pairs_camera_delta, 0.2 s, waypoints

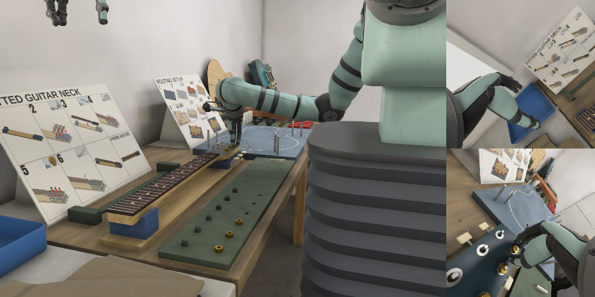R 37 -21 1224, 0 97 24, 27 -23 94, 22, tips 12 22 104, 20 57 105, 6 57 105. L -227 -209 598, 0 97 24, 94 8 -32, 70, tips 12 2 105, 18 -80 105, 3 -81 105. Base. Camera 329, 0 -97 -24

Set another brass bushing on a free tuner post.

R: position x=-1 y=-2 z=+0 rotation rx=+0.0 ry=-0.3 rz=-0.1 grip=+1 thumb thumb_x=+0 thumb_y=+0 thumb_z=+0 index index_x=+0 index_y=+0 index_z=+0 middle middle_x=+0 middle_y=+1 middle_z=+0 | L: position x=-1 y=+0 z=+0 rotation rx=+0.4 ry=+0.1 rz=-0.5 thumb thumb_x=+0 thumb_y=-1 thumb_z=+0 index index_x=+0 index_y=+0 index_z=+0 middle middle_x=+0 middle_y=+0 middle_z=+0 | base forward=+0 left=+0 turn_left=+0.0
